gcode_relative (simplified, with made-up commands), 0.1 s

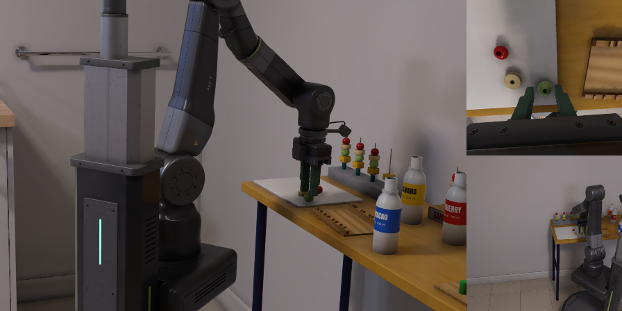R 335 -234 860, 0 0 -100, -64 -77 0, 33. Base. Camera -1405 -838 1352, 88 41 -22, 43 -90 4

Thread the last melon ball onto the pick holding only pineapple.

G91 G1 X-0.8 Y0.0 Z-3.1
